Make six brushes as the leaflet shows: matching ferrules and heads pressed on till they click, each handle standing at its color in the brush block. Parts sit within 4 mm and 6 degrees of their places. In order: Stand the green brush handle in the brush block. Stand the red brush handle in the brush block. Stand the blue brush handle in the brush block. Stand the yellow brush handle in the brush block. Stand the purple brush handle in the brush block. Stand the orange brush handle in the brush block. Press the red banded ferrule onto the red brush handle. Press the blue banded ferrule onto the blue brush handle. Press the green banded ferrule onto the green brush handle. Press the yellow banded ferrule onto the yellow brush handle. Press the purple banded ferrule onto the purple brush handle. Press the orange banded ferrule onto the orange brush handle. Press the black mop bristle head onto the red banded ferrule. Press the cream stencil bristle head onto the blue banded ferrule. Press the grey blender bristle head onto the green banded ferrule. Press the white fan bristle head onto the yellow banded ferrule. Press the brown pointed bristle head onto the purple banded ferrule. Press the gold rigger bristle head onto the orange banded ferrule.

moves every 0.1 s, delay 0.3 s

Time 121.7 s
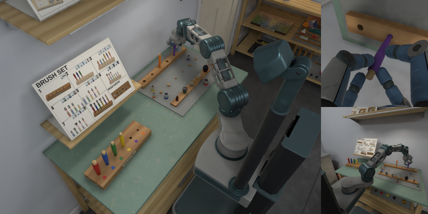C550 R523762614485585551404500471011t500488657i537500658m500518654r463500658e562697515

R503471491
R505472480501499499500
R505478467501497497500
R505485456501497496500
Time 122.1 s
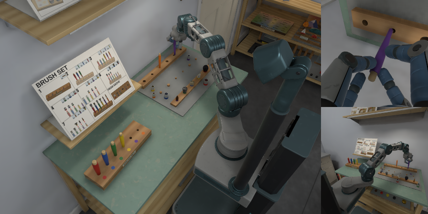C550 R524753612485585551404500471010t500492656i537500658m500521656r463500658e562693513

R506490452501497496500
R506491452501497496500
R502492453500496497500
R496495453500495497500
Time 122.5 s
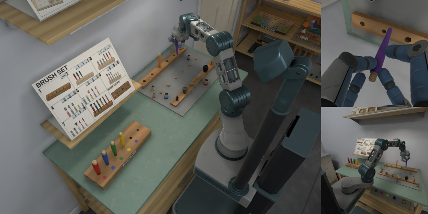C550 R526746595486584553406505468010t500492656i537500658m500521656r463500658e569679498

R492498453500494498500e515488471
R488500452499493499500
R487500452499493500500
R484500452499492500500
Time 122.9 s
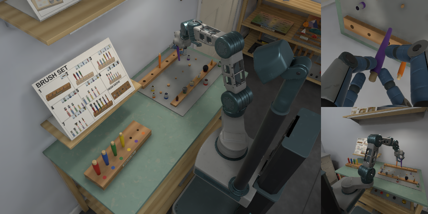C550 R526743575486583553408509461010t500492656i537500658m500521656r463500658e575671484

R484500452499492500500
R485500453499493499500
R485500454499493499500
R485501454499493500500
